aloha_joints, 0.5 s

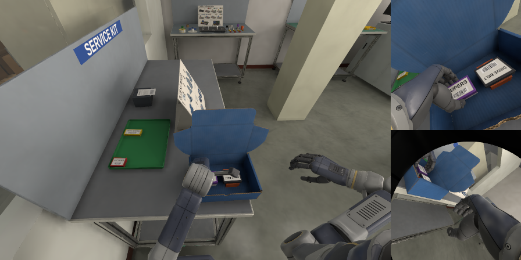R joints 52 26 15 83 65 -115 -88, 401 -414 938, 42 27 -87, 57 67 48, 44, tips 15 18 125, 21 76 126, 4 77 126, -13 77 122, -27 79 109. L joints -81 22 44 101 -31 -81 33, 425 -62 894, 1 -13 -99, -100 -1 -1, 46, tips 15 -13 124, 21 -74 125, 4 -74 125, -13 -74 122, -26 -75 109. Torso joints 611. Base. Camera 113 -7 1475, 71 -3 -71, -5 -100 0
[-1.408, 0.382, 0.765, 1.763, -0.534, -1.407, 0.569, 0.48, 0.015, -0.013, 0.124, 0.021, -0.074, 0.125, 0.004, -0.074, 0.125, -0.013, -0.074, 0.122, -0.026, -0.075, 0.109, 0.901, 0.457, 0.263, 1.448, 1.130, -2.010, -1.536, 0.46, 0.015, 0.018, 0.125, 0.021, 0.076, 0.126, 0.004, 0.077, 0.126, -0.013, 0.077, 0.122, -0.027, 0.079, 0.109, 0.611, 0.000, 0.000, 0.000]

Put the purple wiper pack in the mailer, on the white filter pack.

[-1.407, 0.376, 0.770, 1.768, -0.524, -1.406, 0.571, 0.74, 0.015, -0.002, 0.124, 0.021, -0.089, 0.125, 0.004, -0.089, 0.125, -0.013, -0.090, 0.122, -0.027, -0.094, 0.108, 0.900, 0.457, 0.263, 1.448, 1.130, -2.009, -1.536, 0.46, 0.015, 0.018, 0.125, 0.021, 0.076, 0.126, 0.004, 0.076, 0.126, -0.013, 0.076, 0.122, -0.027, 0.079, 0.109, 0.611, 0.000, 0.000, 0.000]
